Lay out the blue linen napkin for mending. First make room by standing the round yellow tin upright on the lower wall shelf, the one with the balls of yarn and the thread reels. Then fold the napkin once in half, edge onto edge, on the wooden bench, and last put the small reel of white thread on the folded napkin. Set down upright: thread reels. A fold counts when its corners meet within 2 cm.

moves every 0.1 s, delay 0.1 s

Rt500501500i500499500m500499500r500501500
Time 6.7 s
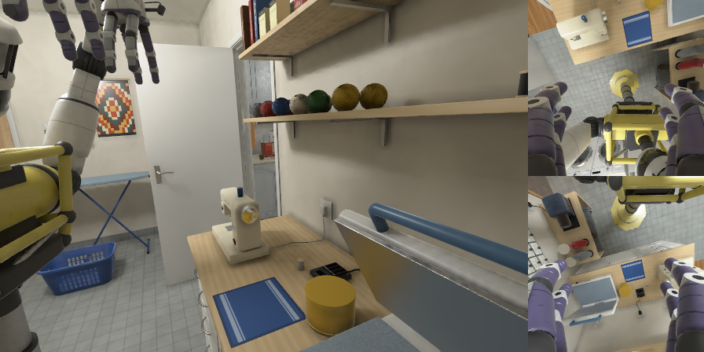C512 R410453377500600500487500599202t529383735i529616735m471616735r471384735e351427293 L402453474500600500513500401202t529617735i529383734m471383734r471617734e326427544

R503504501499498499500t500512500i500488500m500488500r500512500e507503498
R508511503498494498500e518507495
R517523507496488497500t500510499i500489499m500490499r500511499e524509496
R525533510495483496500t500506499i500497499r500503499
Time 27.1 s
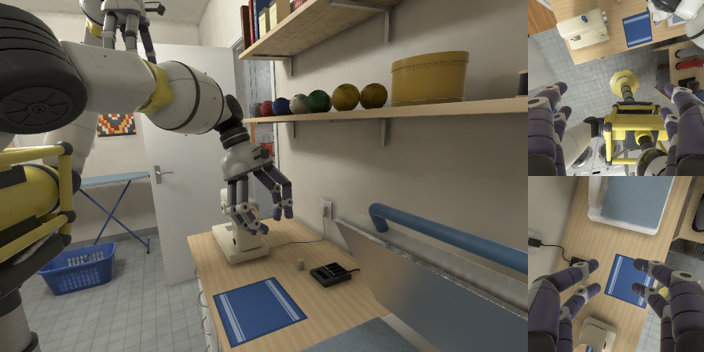C512 R500574432530594484423514438071t530452734i529549734m471548734r471452734e427480339 L402453474500600500513500401202t529617735i529383734m471383734r471617734e326427544

R487555505507509510500e515528495
R487554505507509510500e515530493
R487554505508508510500e516533491
R487554505508508510500e515534490
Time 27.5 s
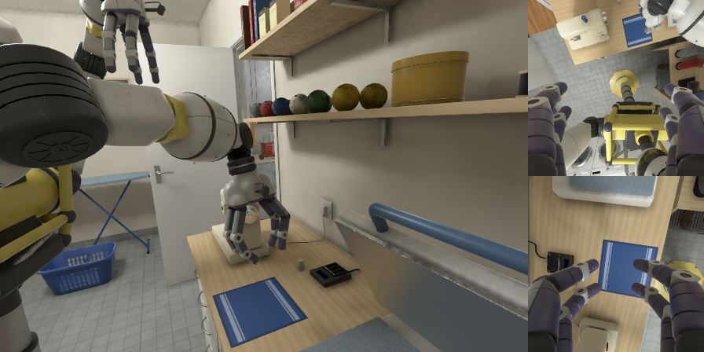C512 R495594434517598489415509448072t530452734i529549734m471548734r471452734e432489338 L402453474500600500513500401202t529617735i529383734m471383734r471617734e326427544

R487553505508508510500
R489547504507508508500
R491536503506506506500
R494524502504503504500
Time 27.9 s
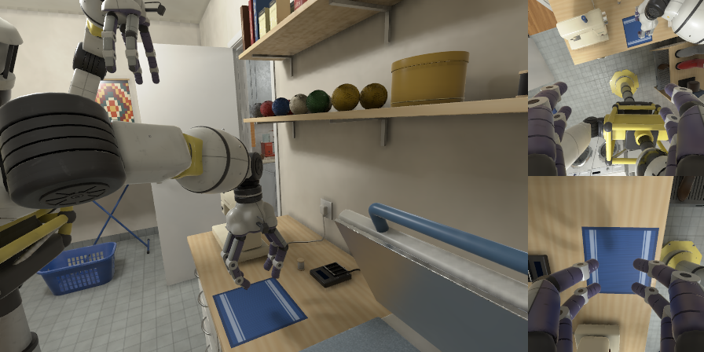C512 R488617437502600498408501460072t530452734i529549734m471548734r471452734e438506335 L402453474500600500513500401202t529617735i529383734m471383734r471617734e326427544

R497511501502501502500
hold
hold
hold
R500508500
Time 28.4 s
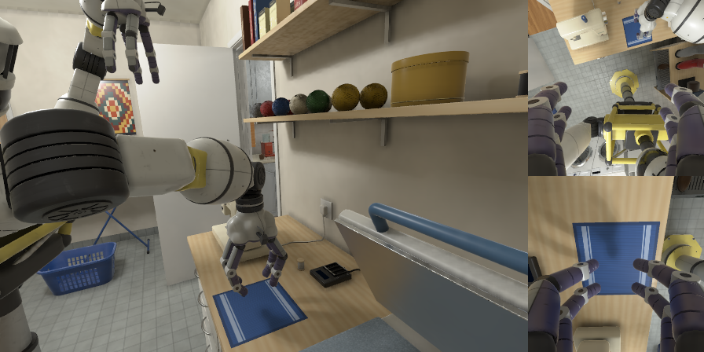C512 R488620437500600499408500461072t530452734i529549734m471548734r471452734e439508334 L402453474500600500513500401202t529617735i529383734m471383734r471617734e326427544

R500517500
R499528500
R499532500
R498528500
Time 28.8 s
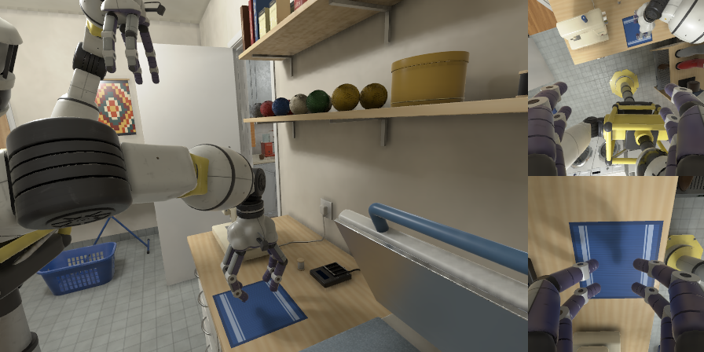C512 R488626437500600499408500461072t530452734i529549734m471548734r471452734e440511334 L402453474500600500513500401202t529617735i529383734m471383734r471617734e326427544

R499521500501500500500
R500514500
R500511499
R500508500
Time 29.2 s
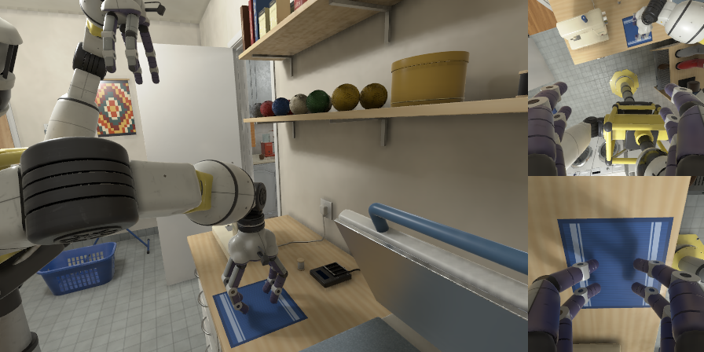C512 R487636437499600500408499461072t530452734i529549734m471548734r471452734e441517335 L402453474500600500513500401202t529617735i529383734m471383734r471617734e326427544

R500507500
hold
hold
hold
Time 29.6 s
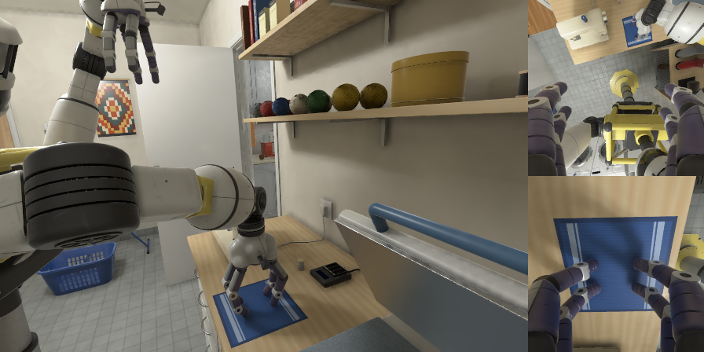C512 R487638437500600500408500461072t530452734i529549734m471548734r471452734e441518334 L401453474500600500513500401202t529617735i529383734m471383734r471617734e326427544

Rt500505500i500496500m500496500r500504500
hold
Rt500505500
Rt500505500i500496500m500496500r500504500
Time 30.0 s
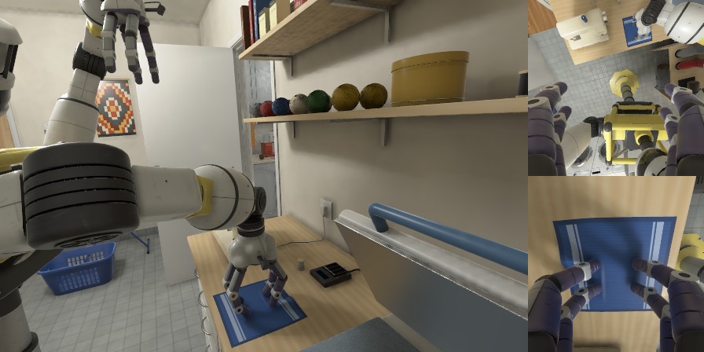C512 R487638437500600500408500461064t530456734i529546734m471545734r471454734e441518334 L401453474500600500513500401202t529617735i529383734m471383734r471617734e326427544

Rt500505500m500496500r500504500
Rt500505500i500496500
Rt500504500i500496500m500496500r500504500
Rt500504501i500496501m500496501r500504501
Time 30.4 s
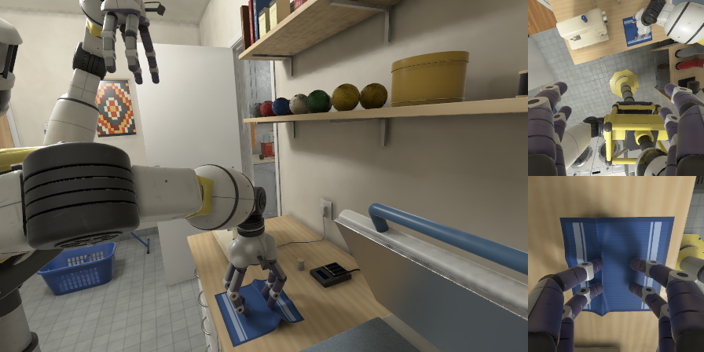C512 R487638437500600500408500461055t530462734i529542734m471541734r471458734e441518334 L401453474500600500513500401202t529617735i529383734m471383734r471617734e326427544

Rt500504501i500496501
Rt500505500i500496500m500496500r500504500
Rt500506500i500495500m500495500r500505500
Rt500506500i500495500m500495500r500505500
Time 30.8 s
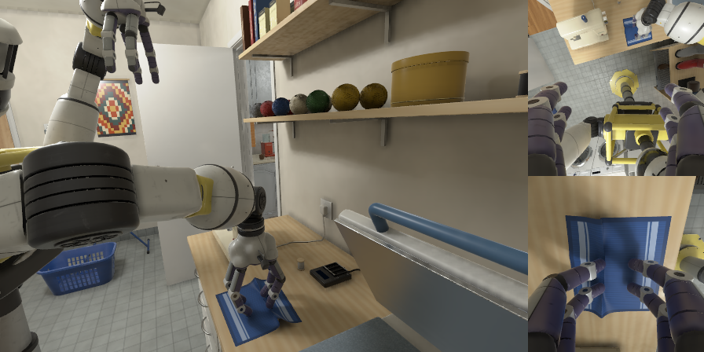C512 R487638437500600500408500461045t530468735i529538734m471537735r471462735e441518335 L401453474500600500513500401202t529617735i529383734m471383734r471617734e326427544

Rt500506500i500495500m500495500r500505500
Rt500506500i500495500m500495500r500505500
Rt500506500i500495500m500495500r500505500
Rt500505500i500495500m500495500r500505500
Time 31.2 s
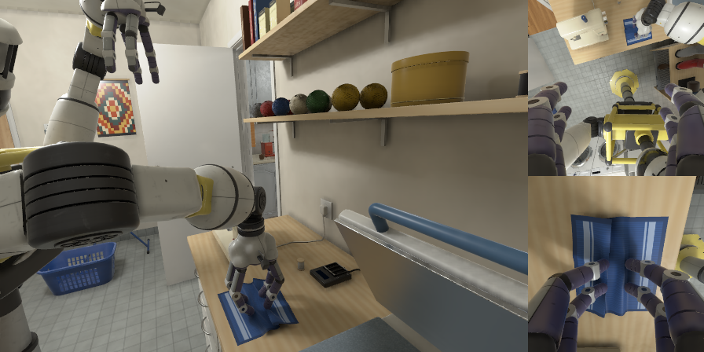C512 R487638437500600500408500461029t530476735i529531734m471530734r471469734e441518335 L402453474500600500513500401202t529617735i529383734m471383734r471617734e326427544

Rt500505500i500495500m500495500r500505500
Rt500505500i500495500m500495500r500505500
Rt500505500i500495500m500495500r500505500
Rt500505500i500495500m500495500r500505500
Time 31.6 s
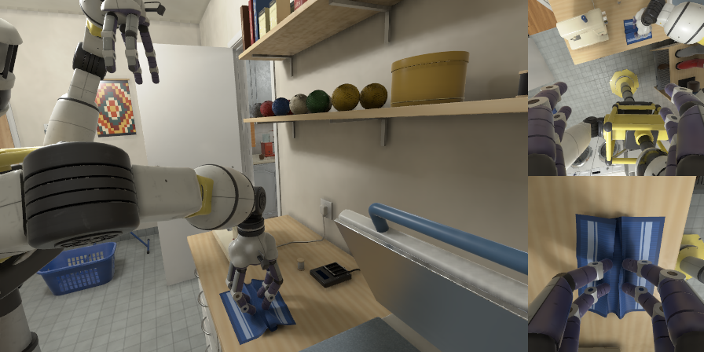C512 R487638437500600500408500461018t530482735i529526734m471525734r471475734e441518335 L402453474500600500513500401202t529617735i529383734m471383734r471617734e326427544

Rt500505500i500496500m500495500r500505500
Rt500505500i500496500m500495500r500504500
Rt500505500i500496500m500495500r500504500
Rt500504500i500496500m500496500r500504500
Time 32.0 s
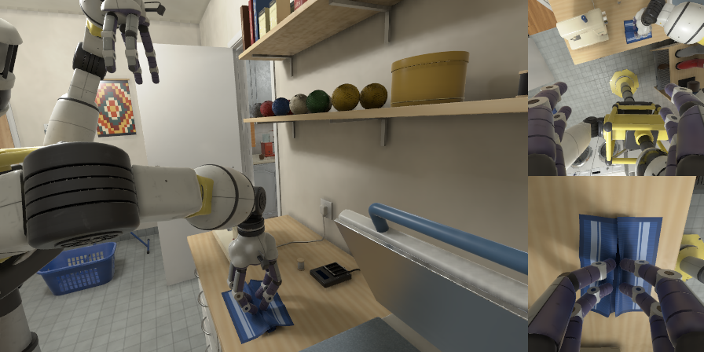C512 R487638437500600500408500461006t530489734i529520734m471518734r471480734e441518335 L402453474500600500513500401202t529617735i529383734m471383734r471617734e326427544

Rt500504500i500496500m500496500r500504500
Rt500504500i500496500m500496500r500504500
Ri500496500m500496500r500504500
Ri500495500m500496500r500504500
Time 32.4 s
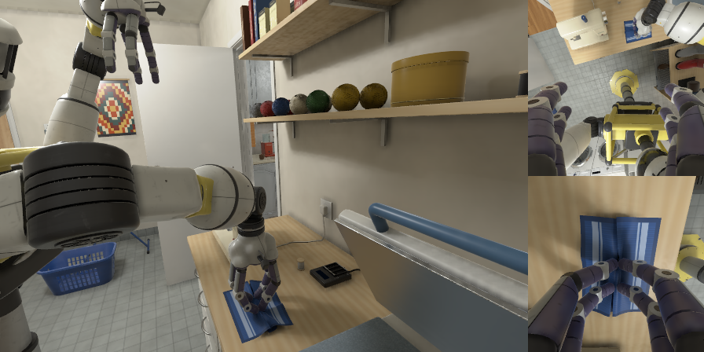C512 R487638437500600500408500461000t530493735i529517735m471514734r471485734e441518335 L401453474500600500513500401202t529617735i529383734m471383734r471617734e326427544

Rt500500499i500499500m500495500r500504500
Rm500495500r500504500
Rt500501500m500495500r500505500
Rt500500501m500499499r500506499
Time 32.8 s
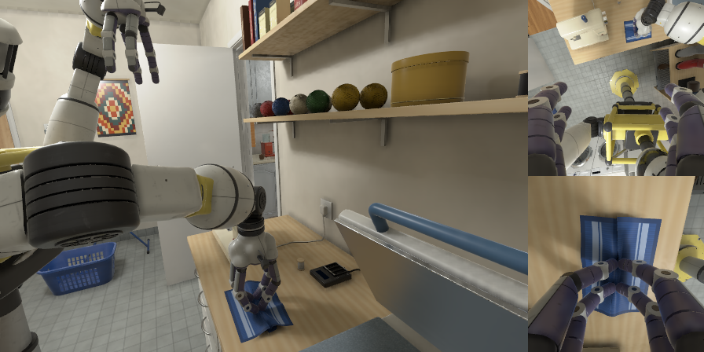C512 R487638437500600500408500461000t530492734i529517735m471511735r471487735e441517335 L401453474500600500513500401202t529617735i529383734m471383734r471617734e326427544

Rt500505498i500491497m500491496r500509496
Rt500516492i500474489m500474488r500525488
Rt500526486i500461480m500459478r500538479
Rt500529483i500458476m500456474r500543475
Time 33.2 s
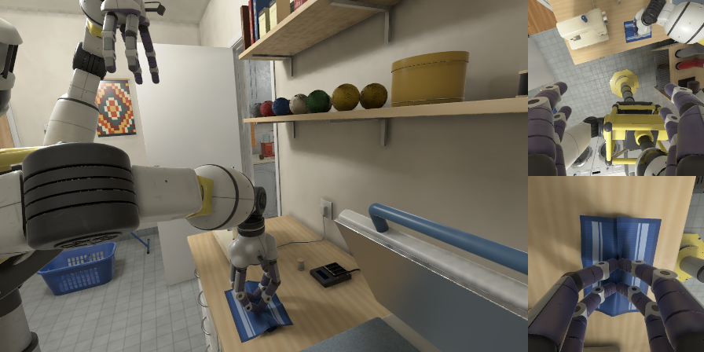C512 R487638437500600500408500461000t530495734i529513734m471509734r471490735e441518334 L401453474500600500513500401202t529617735i529383734m471383734r471617734e326427544

Rt500527485i500460478m500459476r500541476
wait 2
R501495500e499494504
R501487500
R503479502
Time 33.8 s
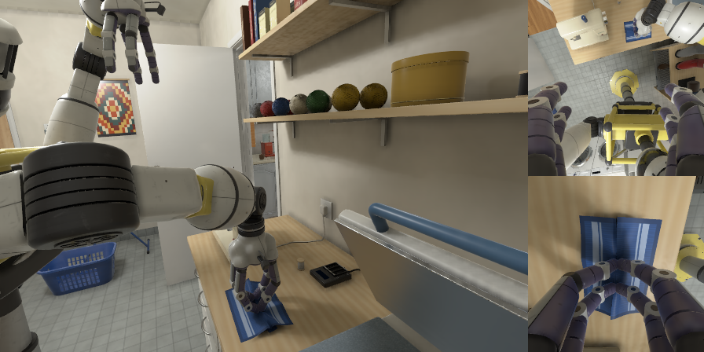C512 R487638437499600500408500461000t530495734i529513734m471508734r471490734e441517335 L402453474500600500513500401202t529617735i529383734m471383734r471617734e326427544

R504477502
R507476503
R508476503
R511475505t500510495i500481492m500481491r500520491
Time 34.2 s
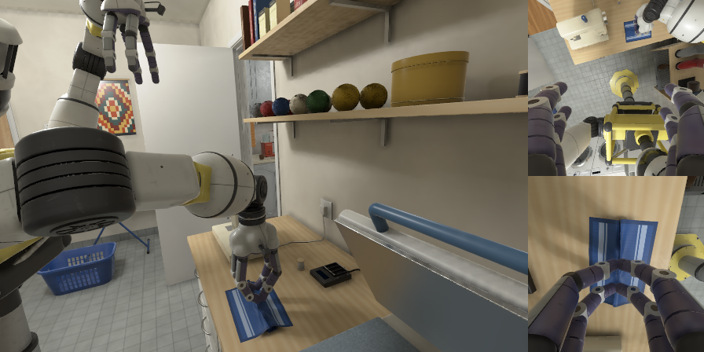C512 R489628438500600500408500461000t530495734i529513734m471508734r471490734e440513335 L402453474500600500513500401202t529617735i529383734m471383734r471617734e326427544

R513474505
R516475506t500511494i500480491m500480490r500521490
R516477506
R514481506t500509494i500484492m500483491r500517491
